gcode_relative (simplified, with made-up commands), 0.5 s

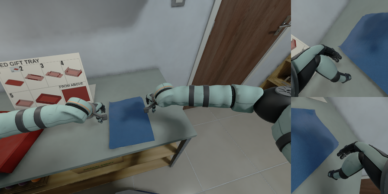R 544 46 850, 0 1 -100, 87 48 1, 48, tips 12 9 105, 18 69 105, 4 70 105. L 457 284 848, -1 0 -100, -97 -22 1, 48, tips 13 -9 104, 17 -69 105, 4 -69 105. Base. Head 8 36. Camera 176 14 1316, 68 11 -73, 14 -99 -2

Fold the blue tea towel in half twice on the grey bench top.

T1 G91 G1 X2.3 Y-34.3 Z-0.1 A0.0 B0.2 C-4.9 S47.8
T2 G91 G1 X22.7 Y-28.0 Z0.2 A-0.2 B0.2 C-4.9 S48.0
M100 (base) 1.0 -11.6 4.7
